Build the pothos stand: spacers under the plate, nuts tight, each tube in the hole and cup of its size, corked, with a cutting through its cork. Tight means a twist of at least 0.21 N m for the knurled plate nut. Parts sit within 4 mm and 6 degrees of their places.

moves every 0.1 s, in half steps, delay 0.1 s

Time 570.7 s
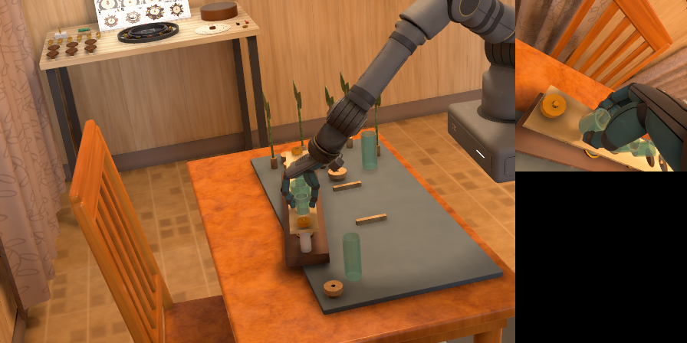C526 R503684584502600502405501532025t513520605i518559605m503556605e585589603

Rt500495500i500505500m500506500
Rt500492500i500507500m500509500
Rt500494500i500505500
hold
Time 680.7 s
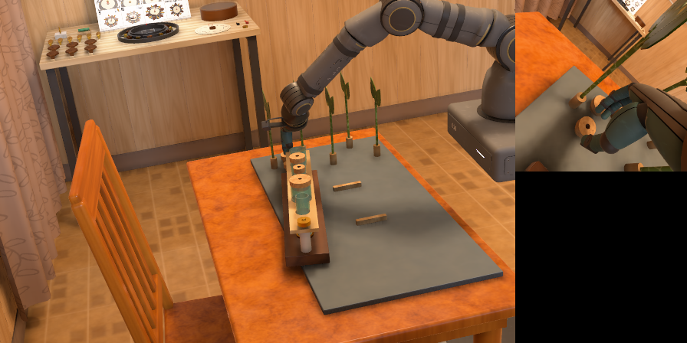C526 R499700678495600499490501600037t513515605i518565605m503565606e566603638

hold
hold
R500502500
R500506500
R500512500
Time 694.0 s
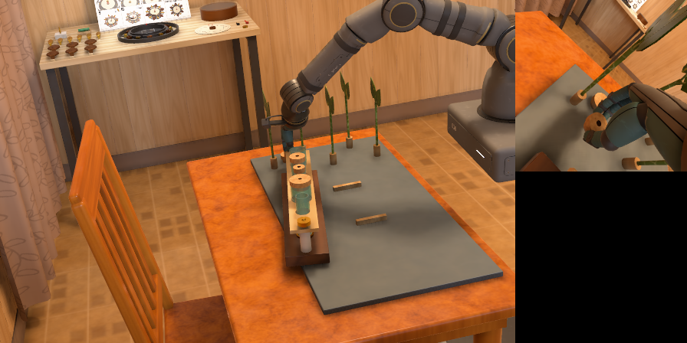C526 R500697676496600496490503599025t513521604i518558605m504558605e567601639

R502444491
R502432487
R503426485500498498500
R502426481500496498500
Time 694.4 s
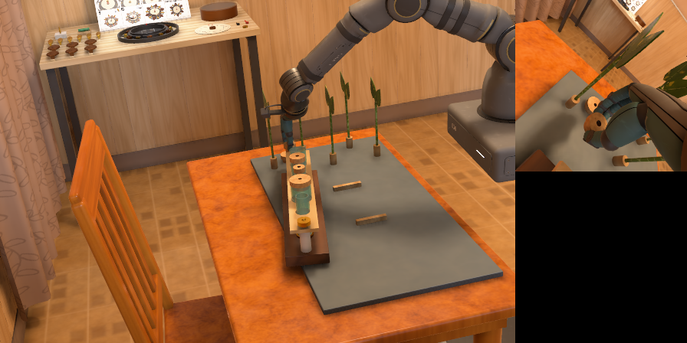C526 R500689675496600496490503599025t513521604i518558605m504558605e570595638

R504430471500492498500
R504436458500486500500
R506448442500476500500
R506458429500468500500
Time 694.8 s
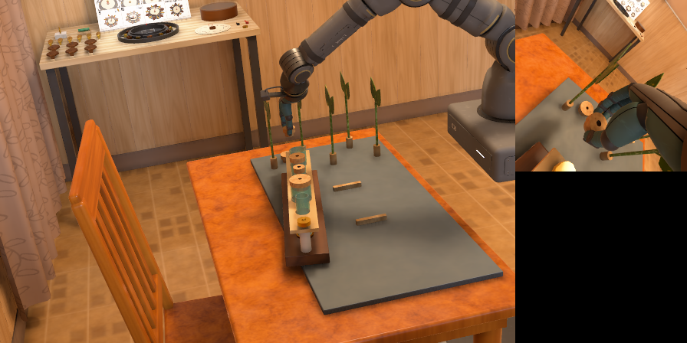C526 R501677670497600496486503599025t513521604i518558605m504558605e575588637

R505470417500464500500e535464472
R507476413500462500500e533470471
R505482407500460500500
R505482405500460498500
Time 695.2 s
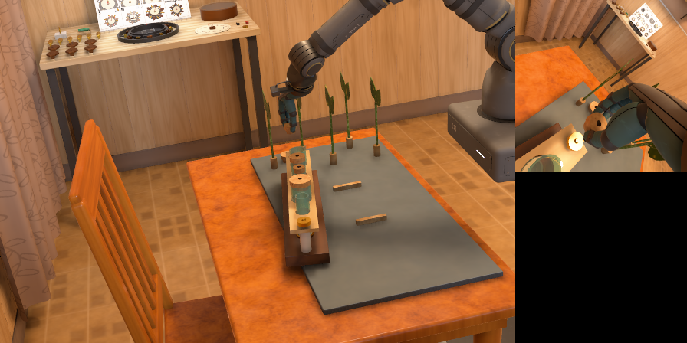C526 R502671656497600496466503594025t513521604i518558605m504558605e581581633

R504488399500460498500
R501492394498460498500t502510498i499493499m500496499
R500500392498460500500
R502502391498460500500
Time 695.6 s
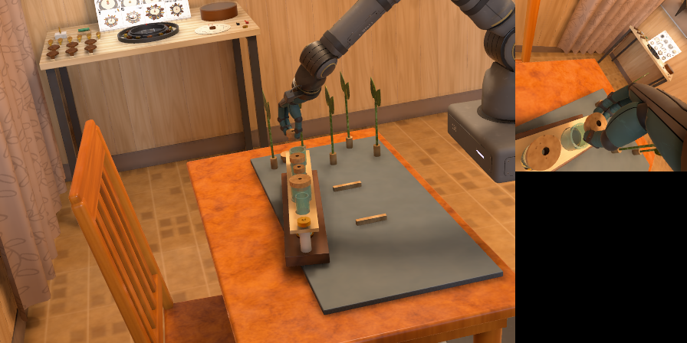C526 R503668639499600495445503583025t513521604i518558605m503558605e585578630

R505504393500460500500
R505502395500460500500
R505502395500460500500e507500474
R503500395500460500500e505502473
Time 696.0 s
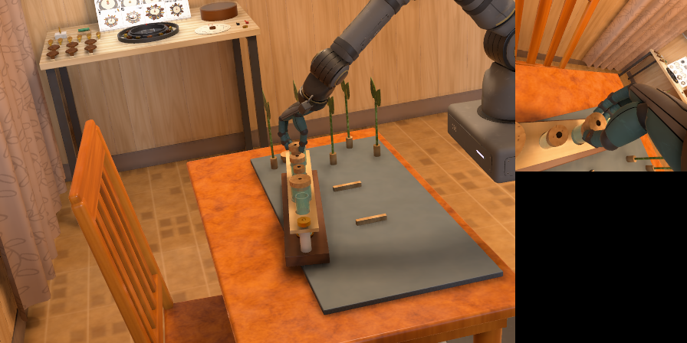C526 R503669620500600495426503568024t514521605i518558606m503558605e586577626

R503502395500460500500
R501504398500462500500
R499508404500464500500
R498508411500466502500
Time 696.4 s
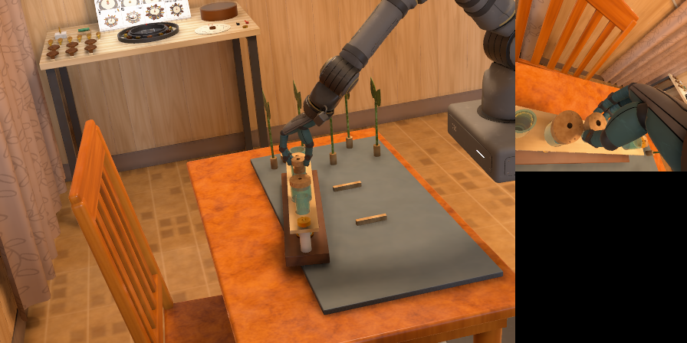C526 R504669602501600496412503548024t514521605i518558606m503558605e587578621

R496514423500470502500
R497518435500476502500t499510498
R495518456500484500500
R498516472500490500500
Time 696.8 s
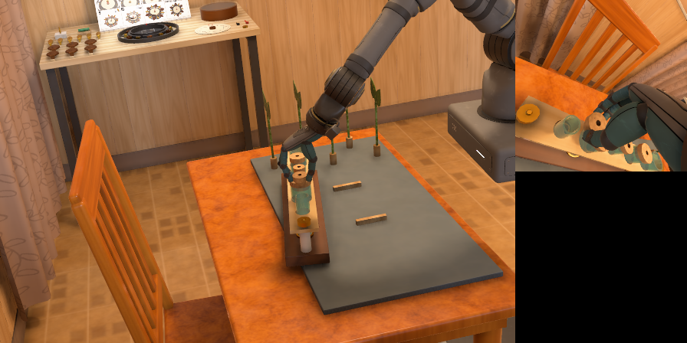C526 R503671588501600497405502531024t514521605i518558606m503558605e584581618

R499512486
R501508496498498502500
hold
hold
